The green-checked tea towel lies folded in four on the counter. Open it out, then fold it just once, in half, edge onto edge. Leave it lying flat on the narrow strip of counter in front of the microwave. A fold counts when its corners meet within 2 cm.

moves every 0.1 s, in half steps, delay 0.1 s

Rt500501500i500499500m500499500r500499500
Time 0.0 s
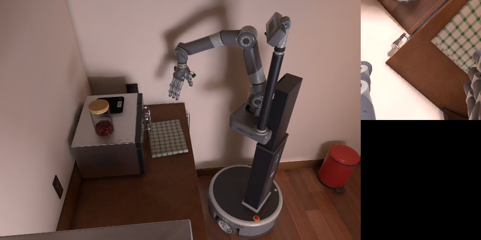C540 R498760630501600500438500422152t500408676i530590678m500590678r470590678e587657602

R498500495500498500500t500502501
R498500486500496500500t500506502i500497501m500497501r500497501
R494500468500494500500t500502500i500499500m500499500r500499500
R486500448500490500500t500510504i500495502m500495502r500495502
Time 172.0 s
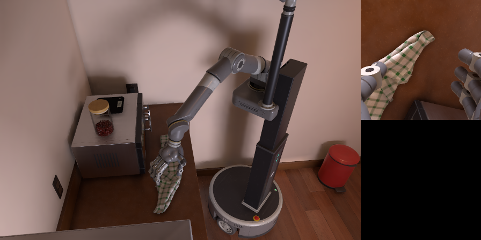C540 R478768457481595475420471447111t500432676i530566678m500566678r470566678e556656535

R519468516512472502500t500490500i500509500m500509500r500510500
R517470515510472503500t500498500i500502500m500502500r500502500
R518472518510472503500t500489500i500510500m500510500r500509500
R519474521511472501500t500498500i500502500m500502500r500502500
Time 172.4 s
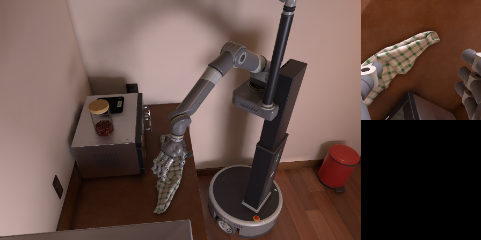C540 R483762461484596479435474429124t500426676i530573679m500573678r470573679e558650538

R519474519511472501500t500489500i500510500m500510500r500510500
R520476517511472501500t500498499i500502499m500502499r500502499
R517476515509472500500t500492500i500510500m500510500r500510500
R514474516509472500500t500490500m500510500
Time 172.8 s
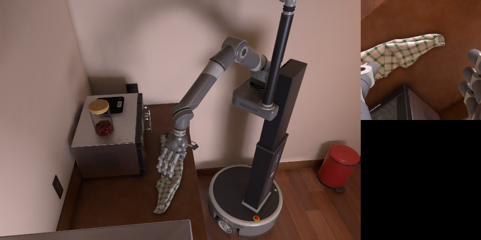C540 R487757465487598483453479414139t500418676i530580678m500580678r470580678e559645541

R514474516509472500500t500490500
R517476515509472500500i500505500r500505500
R517478515509472500500
R519478516509470500500
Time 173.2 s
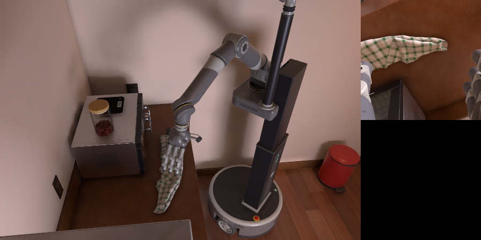C540 R491751468489599487473484405152t500408676i530589678m500591678r470590678e560642545

R519478521509466500500
R519474521510466498500
R519474519508466497500
R519474519508466497500e510484512
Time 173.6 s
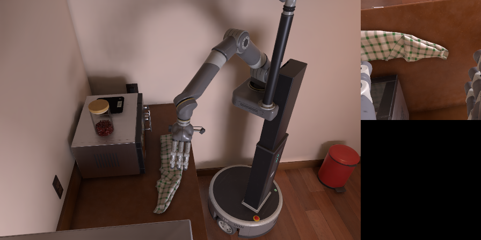C540 R495747473492599491495490401152t500408676i530591678m500590678r470591678e561638548

R519476519508466497500
R520478517508466497500
R518478518508466497500
R518480518506468497500
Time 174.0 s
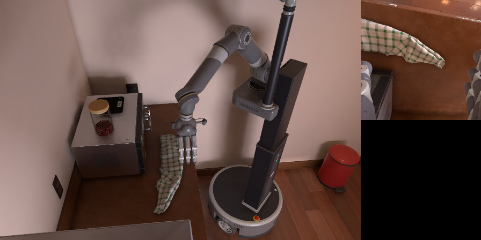C540 R501741477496600495525496403152t500408676i530591678m500590678r470591678e563634551

R515482519506472497500
R514482516505474498500
R513484514505474498500
R511488513504478497500
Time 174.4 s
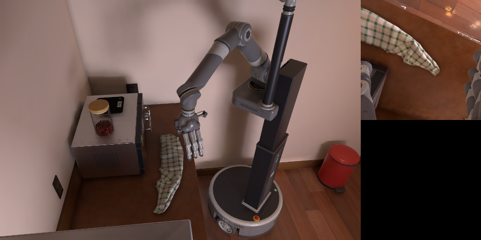C540 R504737482498600498546499411152t500408676i530591678m500590678r470591678e564632555

R509490509504482497500
R507490508504486497500
R504492505502490496500
R503496504501494498500
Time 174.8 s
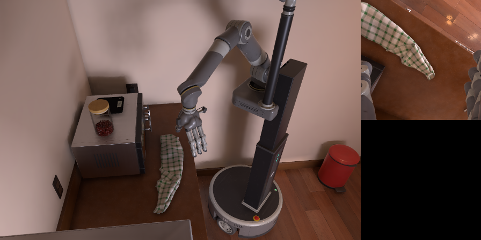C540 R506735484500600500558500418152t500408676i530591678m500590678r470591678e564631556

hold
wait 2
Rr500501499
Rr500510495
Rr500521488
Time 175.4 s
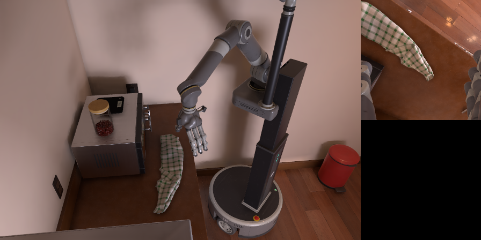C540 R507734484500600501559500420152t500408676i530591678m500590678r470591678e564631557

hold
Rr500524483
Rr500517487
hold
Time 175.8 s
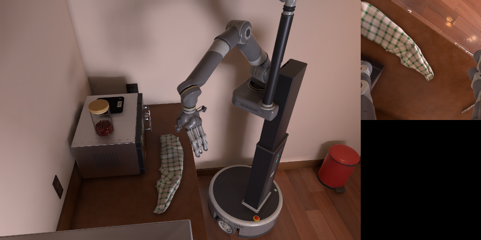C540 R507734484500600501559500419152t500408676i530591678m500590678r470612666e564631556

Rr500504497
Rr500502499
R500500500t500505500i500495500m500495500
R498502499500504500500
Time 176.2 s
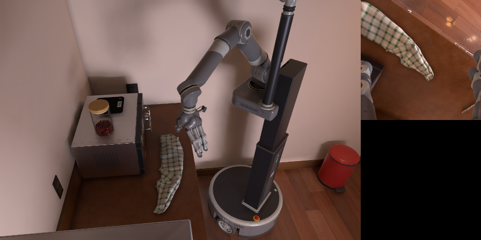C540 R507734484500600501559500419152t500408676i530591678m500590678r470625657e564631556

R496506498500508500500t500507500i500495500m500496500
R494510499500510500500t500504501i500496501m500497501r500497502
R490514497502514501500t500501499i500498499m500498499r500499500
R488518494500520500500t500508499i500491499m500490499r500501499
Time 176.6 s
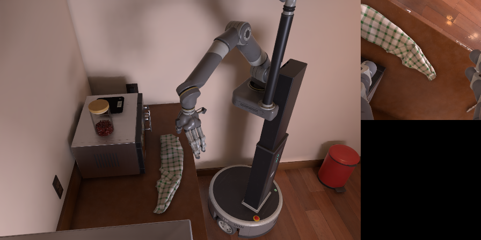C540 R505736484501600501554501416146t500415677i530584679m500584679r470623658e564632556

R488522494500522500500t500509499i500490499m500490499
R487526495500524500500t500509500i500489500m500489500
R485528494500528500500t500507500i500488500m500488500
R482530491499530502500t500506500i500495500m500495500
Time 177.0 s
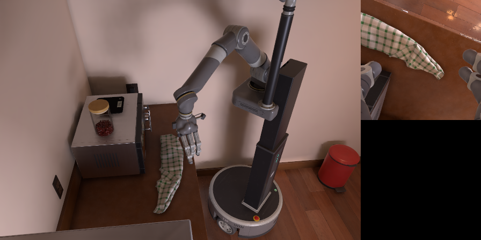C540 R503741482501600501540501409128t500423676i530574678m500574678r470625656e561635553

R480532490499530502500t500506499i500490500m500490500
R480538494500532500500t500507499i500495500m500495500
R478540495500534500500t500508499i500488500m500488500
R479542493499536502500t500509500i500495500m500495500
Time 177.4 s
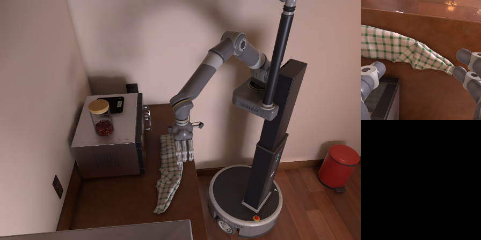C540 R498748480501600501517501401110t500430676i530563678m500563678r470625656e558640548

R480540490499536502500t500509500i500489500m500488500
R482538491499534502500t500508500i500495500m500495500
R479538493499534502500t500508500i500488500m500488500
R479540493498534499500t500508500i500490500m500495500
